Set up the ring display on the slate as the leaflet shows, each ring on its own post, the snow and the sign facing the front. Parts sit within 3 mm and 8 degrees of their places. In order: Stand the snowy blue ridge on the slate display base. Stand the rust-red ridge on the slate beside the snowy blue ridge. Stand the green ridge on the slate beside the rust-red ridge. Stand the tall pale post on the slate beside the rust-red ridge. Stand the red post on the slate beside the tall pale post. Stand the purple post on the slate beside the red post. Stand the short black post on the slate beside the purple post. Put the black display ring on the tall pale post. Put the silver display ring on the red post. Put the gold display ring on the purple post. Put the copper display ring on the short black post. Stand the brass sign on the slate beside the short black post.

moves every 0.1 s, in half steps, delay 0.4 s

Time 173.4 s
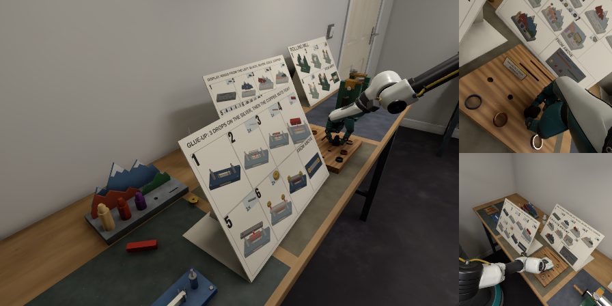C531 R588607443500600500415500552010t515528624i515563625m506543570r490540562l479540556e659513387

R499486496
R501488496
Rm500501498r500501498l500501499
hold
hold
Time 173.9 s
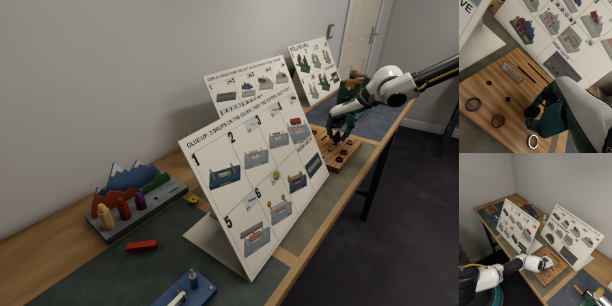C531 R588603443500600500415500552010t515528625i515563626m506543565r490540558l479540553e663514385

R491476494502500500500m500501499r499501499l500501499
R481452494504500499500
R469428494506500499500
R460414494508500500500r500502500
R455402491510502500500
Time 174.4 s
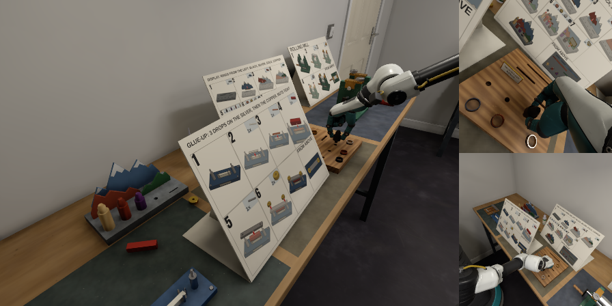C531 R587601443500600500415500552011t515528625i515563626m507545563r490541556l478541551e664515385

R457402489510506500500
R462400486510510502500
R467402483510510502500
R475412483510512502500
R481424484510512502500
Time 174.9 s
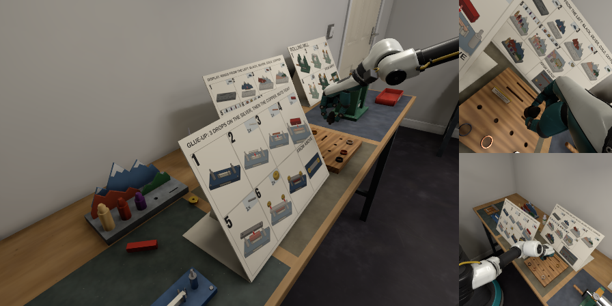C531 R577580442500600508416496554011t515528625i515563626m507545563r490543556l478542551e664508384

R486442487507510504500
R490460490504506503500
R495476495
hold
hold
